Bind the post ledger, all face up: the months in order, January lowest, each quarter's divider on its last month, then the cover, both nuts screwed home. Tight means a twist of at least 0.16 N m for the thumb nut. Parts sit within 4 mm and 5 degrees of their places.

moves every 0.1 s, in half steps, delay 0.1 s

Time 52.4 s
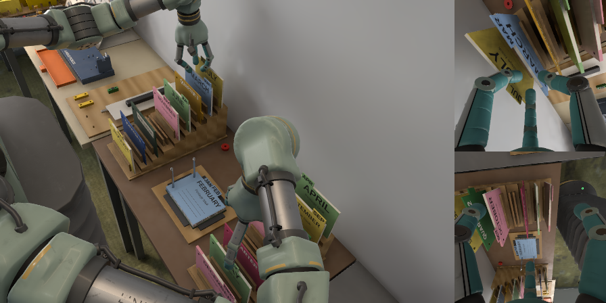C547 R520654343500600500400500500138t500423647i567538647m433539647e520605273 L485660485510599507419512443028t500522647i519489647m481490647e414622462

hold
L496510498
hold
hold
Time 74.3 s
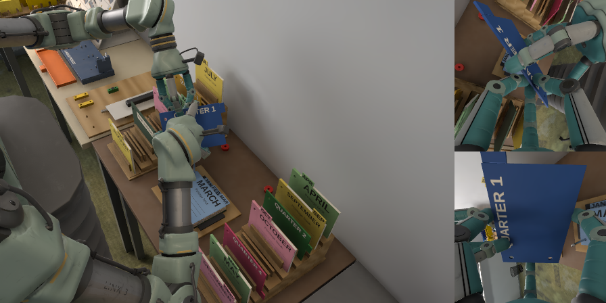C547 R485661417500556583472579446118t500436647i558537647m442535646e485664309 L480653425526582449500447415004t500513646i507495646m493496646e398626466

R501504494500500500500 L500500496t500511499i510494500m489494500
R502508487497502501500e496504496 Lt500509501i511494501
R504514482494506504500 Lt500505501
R509522473487518509500 L495490502m496498501
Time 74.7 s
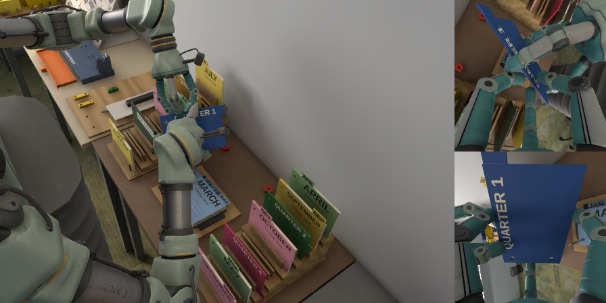C547 R485662417501557582472579446118t500437647i559537646m442535646e484665308 L480653425526582449500447415021t500522646i515491645m485491646e399627466

R512528468477530515500 L490478511
R514530462466544523500 L479466525504504500500
R516530463459554529500e494496553 L464462536509510500500
R518528464453560532500e496492567 L442470549517520502500
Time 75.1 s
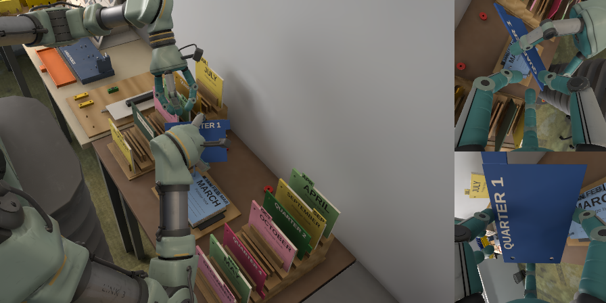C547 R487667412507567574457569442118t500438647i559537646m442535646e483666308 L478650427526582450500448415027t500522647i519489646m482489647e398625467

R520528465450564533500 L424480558527528504500
R520530463448564532500 L408494564535536506500
R520530463448566532500 L404502564539542506500e452462525
R521530461449564531500e560444550 L410508556542546505500e460470518
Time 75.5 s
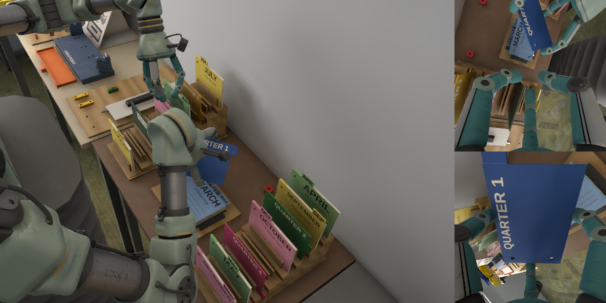C547 R490672406514585551428544446118t500438647i559537646m442535646e483664318 L467648436518589458488460409027t500522647i519489646m482489647e392618472

R523530462451564531500e597414535 L420512545544548506500e471476514
R524536465451562531500e614396523 L433514531544548506500e484478510
R524544465454562531500e594404522 L444516523543546508500e493482505
R517554475459554529500e552438526 L454516517541544507500
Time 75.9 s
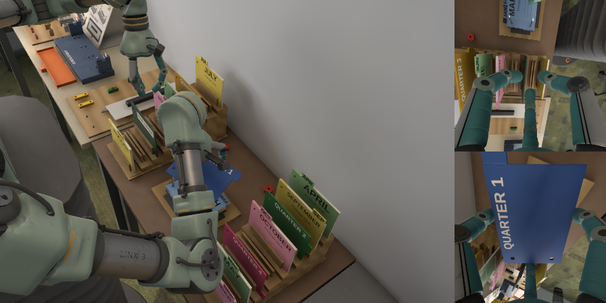C547 R493677401512596527410522462118t500438647i559537646m442535646e494654324 L456650443508596473469477408027t500522647i519489646m482489647e386614475

R510560485466546523500e514472529 L457516514539542506500
R503558495476532517500 L463512511533536505500
R498546499483522512500 L472508506525526504500
R496528500 L483504503516516504500
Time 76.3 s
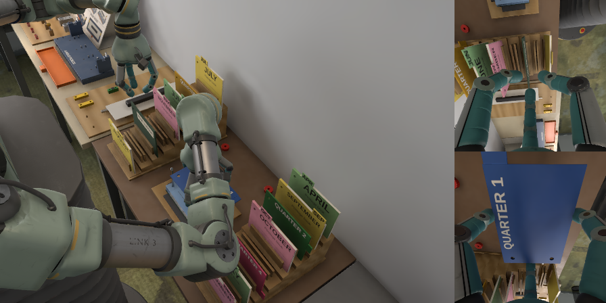C547 R495688398502600504401503486118t500438647i559537646m442535646e500647327 L448653447501600495447496415027t500522647i519489646m482489647e385612475

R496514498 L491500500508508502500
R499504497
hold
hold
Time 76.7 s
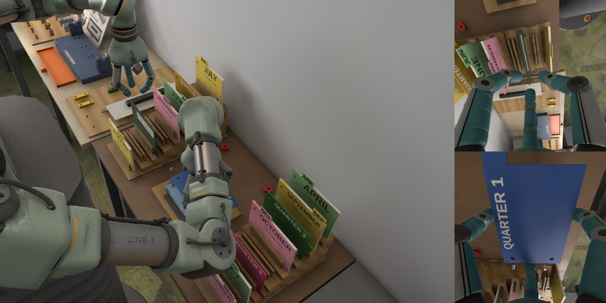C547 R494691398500600501401500489118t500438647i559537646m442535646e498648329 L447654448500600500443500418027t500522647i519489646m482489647e384611476

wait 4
R502496496
hold
hold
hold
R499496497
hold
hold
R491496509 Lt500508500i507496500m492495500
R485498522499502497500 Lt500517500i515492500m485491500
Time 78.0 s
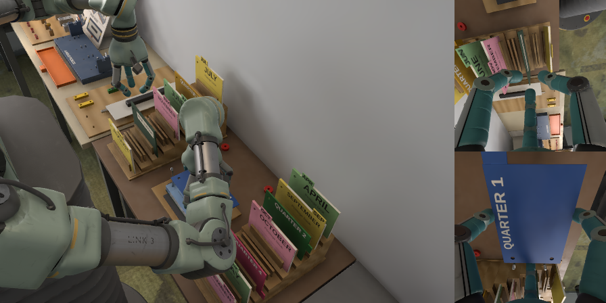C547 R495690398500600501401500489118t500438647i559537646m442535646e498648329 L447654448500600500443500418028t500522647i519489646m481489647e384611476

R474498539 Lt500524500i521488501m479488500
R470498547497504496500 Lt500526500i524486500m476486500
R471496546497502496500 Lt500526500i524486500m475486500
R475498537 Lt500526500i524486500m475486500
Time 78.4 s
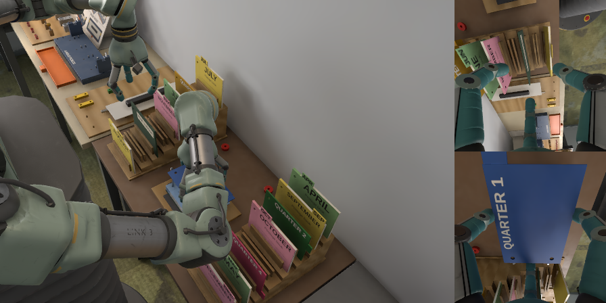C547 R491691403501600500400501491118t500438647i559537646m442535646e497647334 L447654448500600500443500418082t500550647i542476647m458476647e384611476

R482498522 Lt500520500i521488499m479488499
R489500513 Lt500514499
Lt500509499
R497502501
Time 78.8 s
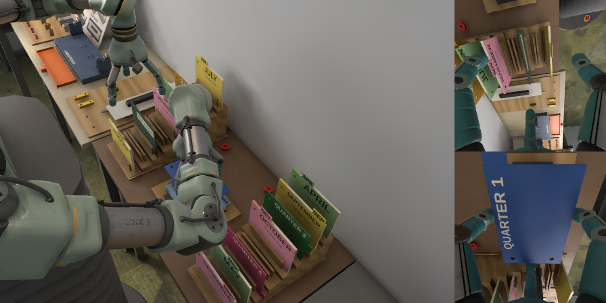C547 R489691408502600499400502491118t500438647i559537646m442535646e494646339 L447654448500600500443500418132t500573647i564463647m435463647e384611476

R499502497 Lt500501500i501499500
R499504497e489510504
R499504497
hold
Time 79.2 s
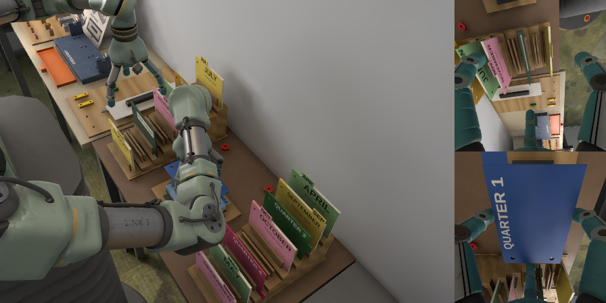C547 R489692408502600499400502491118t500438647i559537646m442535646e493647340 L447654448500600500443500418138t500577647i567461646m434462647e384611476

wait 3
R499498497
L500498496
hold
hold
R498512495
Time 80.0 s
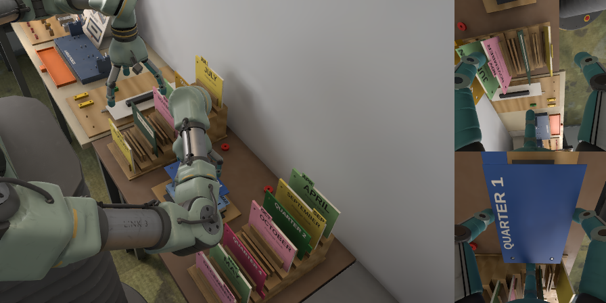C547 R489692408502600499400502491118t500438647i559537646m442535646e492648340 L447654448500600500443500418138t500577647i567461646m434462647e385611476

R498530495
R498556495 L500496496
R499574497
R499578497
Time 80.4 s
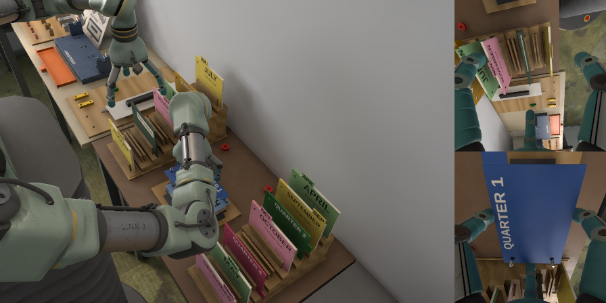C547 R489698408502600499400502491118t500438647i559537646m442535646e491650339 L447654448500600500443500418138t500577647i567461646m434462647e385611476

R499572497
R499552497
R499532497501502498500
hold
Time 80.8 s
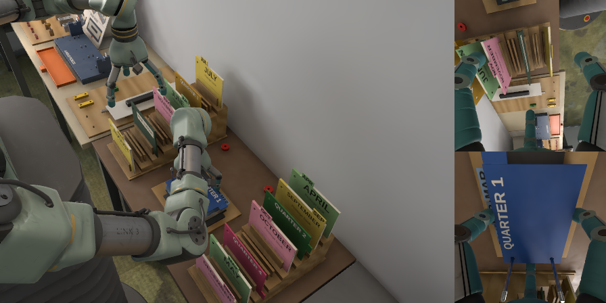C547 R489709408502600499400502491118t500438647i559537646m442535646e486654338 L447654447500600500443500418138t500577647i567461646m434462647e385611476

R499504497
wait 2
Rt500507500i496495501m500499500
R499496497t500502500i499498500
R499494497t500499500i501500500m499500500
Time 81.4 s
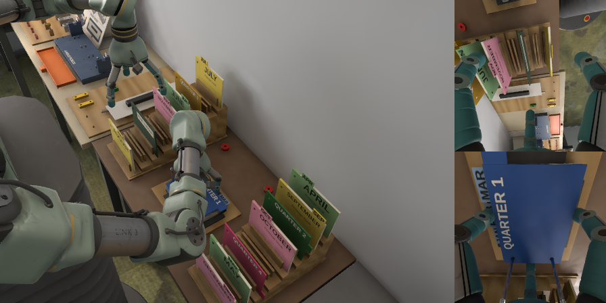C547 R489710408503600499400503492118t500438647i559537646m442535646e485655338 L447654447500600500443500418138t500577647i567461646m434462647e385611476

R499488497t500498500i502501500m498501500
R499466497t500497500i503502500m497502500
R500440496t500496500i503502500m496502500
R502400496t500489500i507503500m493504500
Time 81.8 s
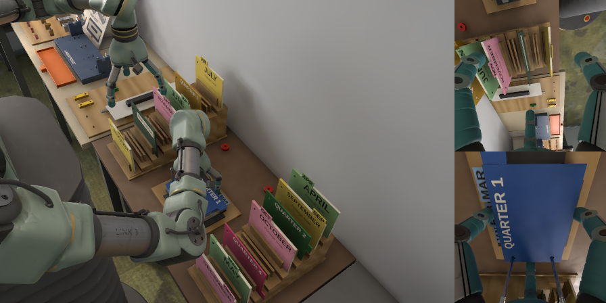C547 R488709408503600499400503492123t500435647i562539646m440536646e486655338 L447654447500600500443500418138t500577647i567461646m434462647e385611476

R500372496t500489500i504500501m494503501
R501370498
R499392497m499500501
R499430497i500498500
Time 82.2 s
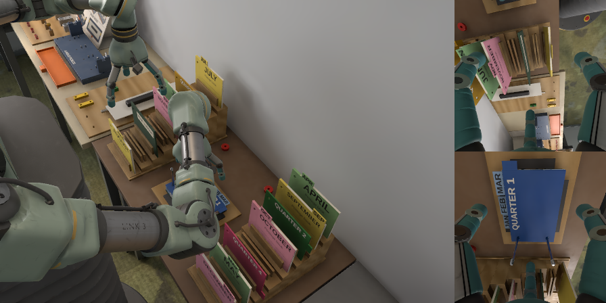C547 R489693408503600499400503492140t500423647i567540647m432540646e492648339 L447654447500600500443500418138t500577647i567461646m434462647e385611476

R500462496i500499500 L499498497
hold
hold
hold
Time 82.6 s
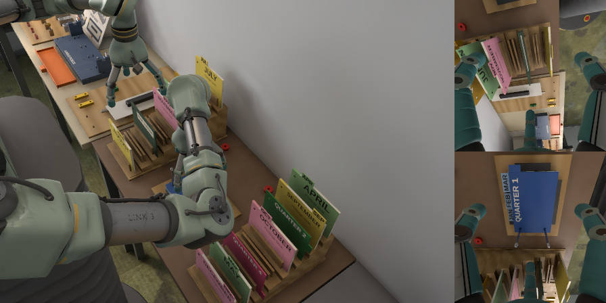C547 R489685408503600499400503492140t500423647i567539647m432540647e497642341 L447654448500600500443500418138t500577647i567461646m434462647e385611476

hold
R507484495500502500500t500503500i497498500m503498500
R519470489503504499500t500511500i490494500m510494500
R540442482503510499500
R560420474505514498500t500509499i491494499m509494499
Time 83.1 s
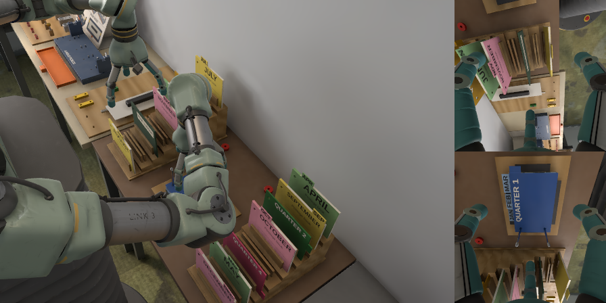C547 R490683408503600499400503492131t500427647i563537647m436537647e498641341 L447654448500600500443500418138t500577647i567461646m434462647e385611476

R576398468505520498500t500505499i491494499m509494499
R585390464505522498500t500504500i490494500m510494500
R592388463505524498500t500505500i489494500m511494500e564412465
R598396459504524497500t500507500i489494500m511494500e554420462
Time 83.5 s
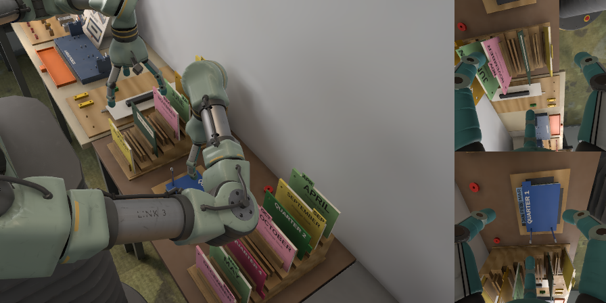C547 R500670404504600501400504501105t500437647i551529646m448530646e508630336 L447654447500600500443500418138t500577647i567461646m434462647e385611476

R609408456504526497500t500508500i489494500m511494500e546434458
R617422453505526498500t500509500i489494500m511494500
R625432450505528498500t500509500i490494500m510494500
R629440448506528496500t500509500i490494500m510494500e532448449
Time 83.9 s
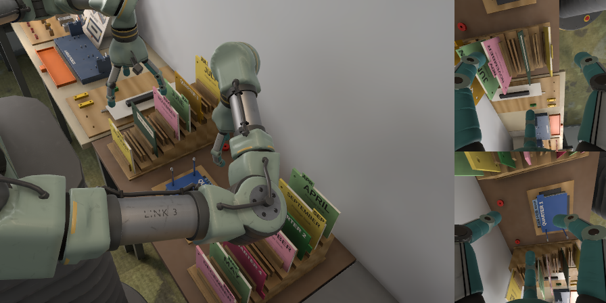C547 R513657399505600503401505512083t500444647i540523646m460523646e516619329 L447654447500600500443500418138t500577647i567461646m434462647e385611476

R631446447506528496500t500511500i490494500m510494500
R631454447506528496500t500512500i490494500m510494500
R630474449506526496500t500512500i490494500m510494500
R625496450506524496500t500512500i496498500m504498500
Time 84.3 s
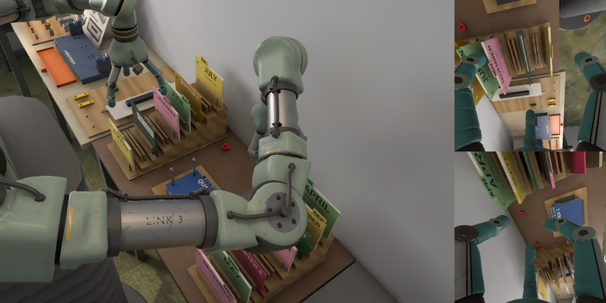C547 R533649392507600505404506527057t500457647i528516647m471516647e521611321 L447654447500600500443500418138t500577647i567461646m434462647e385611476

R607524455504520496500t500513500i496498500m504498500
R585542464504516497500i499500500m501500500
R553548475t500506497i489494496m511494496
R528542485t500503500i498499500m502498500
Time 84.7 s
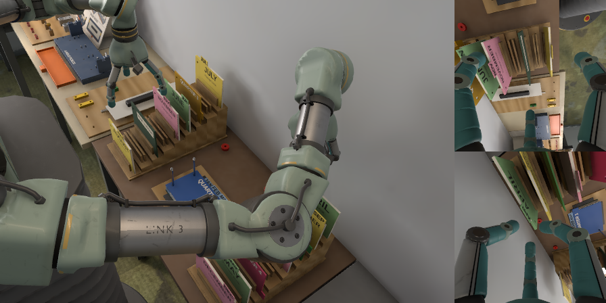C547 R553649384509599507408506540034t500474647i521512647m479513647e521612318 L447654447500600500443500418138t500577647i567461646m434462647e385611476

R508528493t500508498i492495497m508495497
Rt500515494i485491491m515491491
Rt500500501i501500500m500500501
Ri508504504m493504504
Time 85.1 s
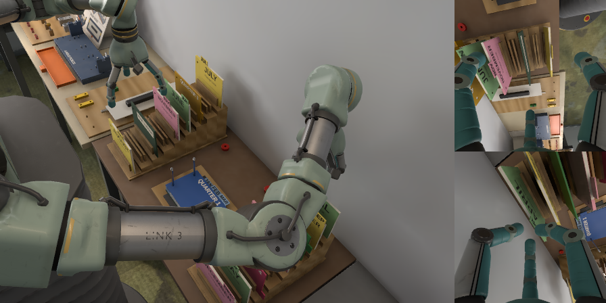C547 R557655383509599507409506542013t500483644i511507643m488507643e520616318 L447654447500600500443500418138t500577647i567461646m434462647e385611476

hold
Ri506504503
R499496497
hold
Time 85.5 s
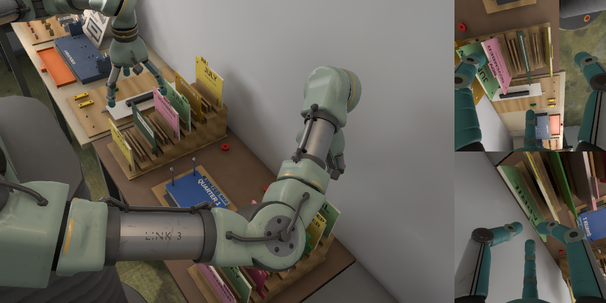C547 R557655383510599507409506542027t500478647i519511647m482510647e520616318 L447654447500600500443500418138t500577647i567461646m434462647e385611476

R499504497
R496516498
R496532498e488528512
R496544498
R496546498
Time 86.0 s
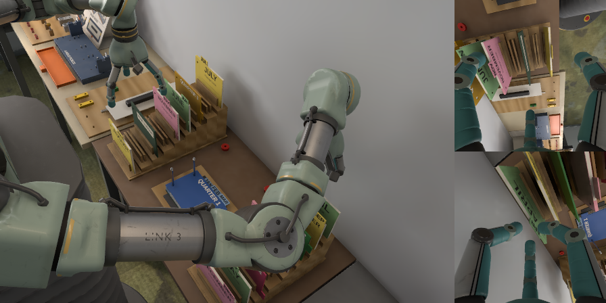C547 R557657383510599507409506542028t500478647i519511647m481511647e520618318 L447654447500600500443500418138t500577647i567461646m434462647e385611476

R496540498
R496528498
hold
hold
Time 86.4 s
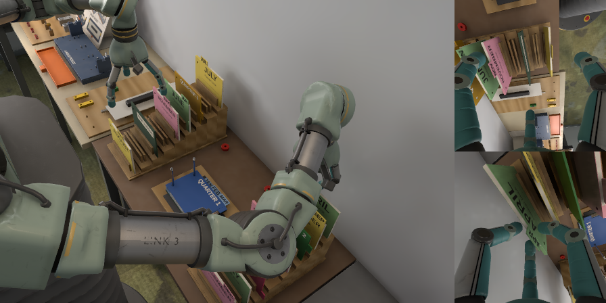C547 R557664383510599507409506541028t500478647i519511647m481511647e518622318 L447654447500600500443500418138t500577647i567461646m434462647e385611476

R499500497
hold
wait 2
Rt500506500i496497500m505497500
L502496496
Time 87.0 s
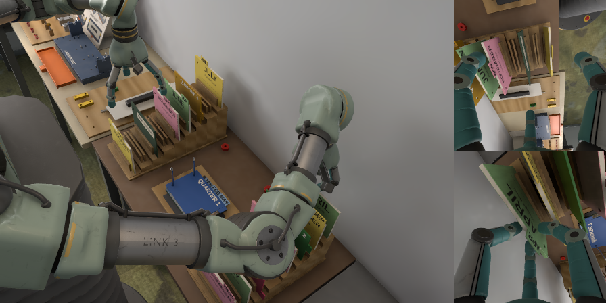C547 R557666383510599507409506542028t500478647i519511647m481511647e517623318 L447654447500600500443500418138t500577647i567461646m434462647e385611476

Rt500506500i495497500m505497500
Rt500506500i495497500m505497500 L503498495
Rt500506500i495498500m505497500 L503498495
Rt500506500i495497500m505497500
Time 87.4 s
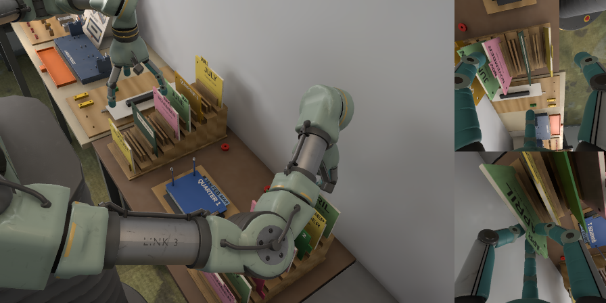C547 R557666383510599507409506542017t500484647i515508647m486508647e517623318 L447654447500600500443500418138t500577647i567461646m434462647e385611476

Rt500506500i497499500m506497500
Rt500500499i499500499m506497499 L500496496
Rm506497499 L501496494
Rt500511494i484491491m513493492 L503498495
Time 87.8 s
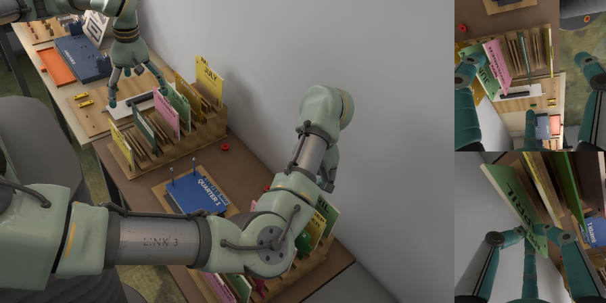C547 R557665383510599507409506542007t500490648i512507648m491504648e517623318 L448654447500600500443500418138t500577647i567461646m434462647e386611475

Rt500521488i473485482m523487481 L503498495
Rt500527483i466481472m530484471
R496490498m529485473 L500498496
R496482498 L500496496
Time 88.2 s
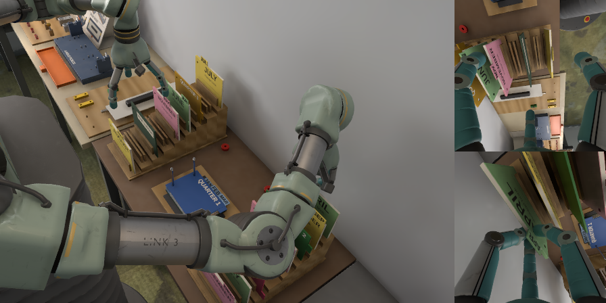C547 R557666383510599507409506542001t500493645i511507647m495502646e517623318 L448654446500600500443500418138t500577647i567461646m434462647e386611475

R496460500i468481473 L503496495
R494434504 L504496491502502496500
R486400515 L511494483503508490500
R475372528500502500500 L518492473503516481500
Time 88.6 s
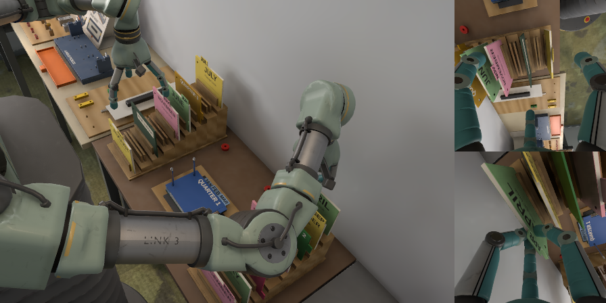C547 R557662383510599507409506542000t500494645i511507647m495502646e518621318 L449654446500600500443500418138t500577647i567461646m434462647e387611475

R458356544501504503500 L532486458506528470500e512544486
R441356556502510505500i468480473 L544484444507538459500e516562477
R416384557504522515500 L553482433508544453500e522576469
R398418552505536525500 L558480428510546449500e521586461
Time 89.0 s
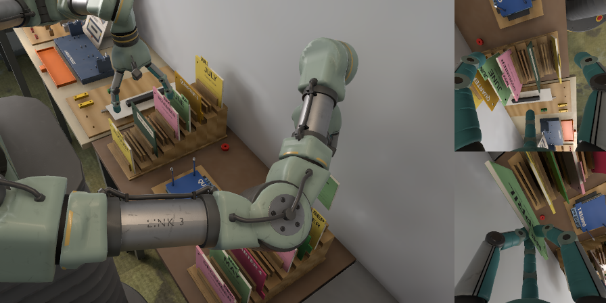C547 R552643389509599507410505543000t500494645i510507647m495502646e522608322 L453653441513599501434510425138t500577647i567461646m434462647e388615474

R384462541508550538500 L562480426511548447500e524594452
R385494530511558546500 L566480421509548446500e525604441
R395522517511564550500 L569480420509548446500e526612430
R409540508512568553500 L570482418509548446500e526618417
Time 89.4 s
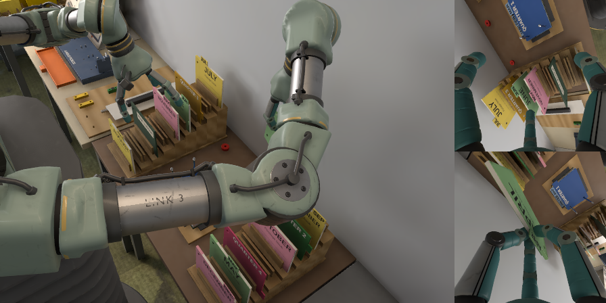C547 R536633396496599511422490561000t500494645i510507647m495502646e522599325 L463650430539592499423532444138t500577647i567461646m434462647e391628468

R421550501514568554500 L570482418510548445500e522620406
R430554497514568554500 L570482421511546445500e519620395
R436556495512568553500 L570488427511544447500e513612388
R437554496511566550500 L569494434511542452500e509602388
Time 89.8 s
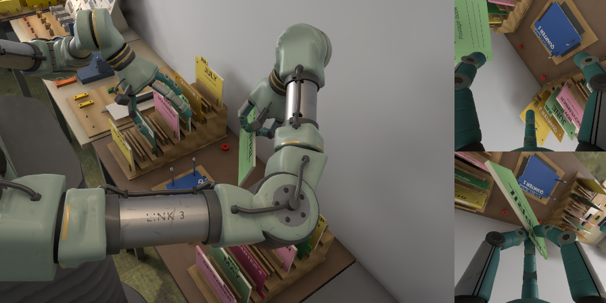C547 R522640398475594522453468582000t500494645i510507647m495502646e523607319 L475648418561578490424555466138t500577647i567461646m434462647e395646455

R444548497509558545500 L570510445510536458500
R454538497509546536500 L569524456507532463500
R468524497506530523500 L569536465506526470500
R481512497505518513500 L564540474504522473500
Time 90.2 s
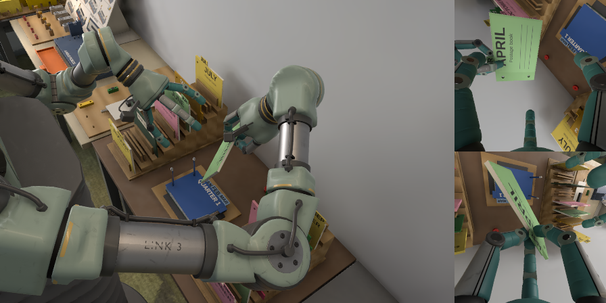C547 R514648398463585537490457590000t500494645i510507647m495502646e521618310 L486648408575563479434573484138t500577647i567461646m434462646e396660439

L555536480504516479500
L540526486504512484500
L522514491
L509506496
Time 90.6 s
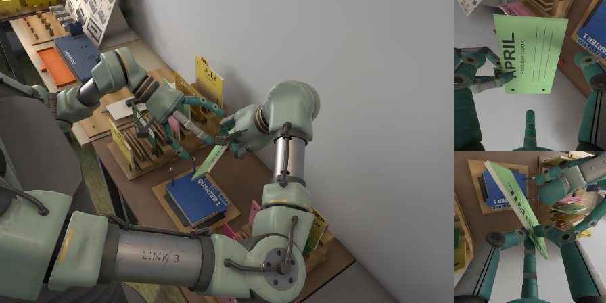C547 R511650398461582542500455589000t500494645i510507647m495502646e520621307 L496654404579555472441581491138t500577647i567461646m434462646e395666430

hold
hold
hold
hold
